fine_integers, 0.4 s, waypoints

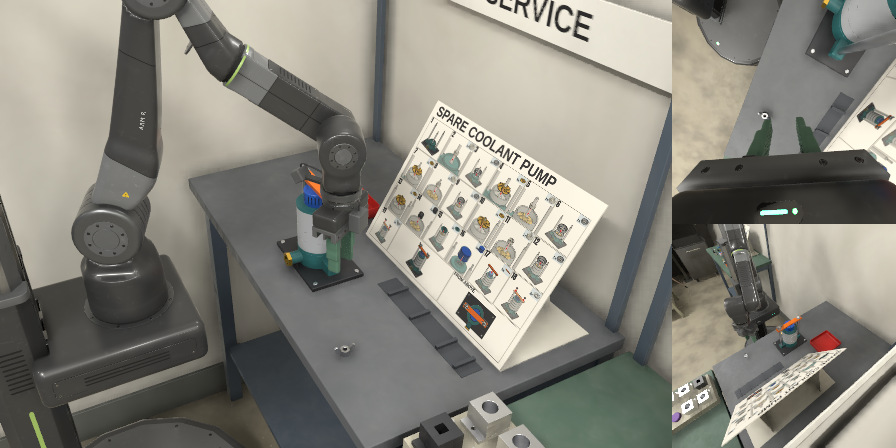R 405 -208 163, 1 1 -100, 85 52 1, 34. Base. Camera -43 -1059 873, 38 74 -55, 89 -46 0
40517,-20835,16312,15343,27397,131,3395,0,0,0

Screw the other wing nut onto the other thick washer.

38611,-26122,9772,4757,31017,-60,3395,-5,-5,-1
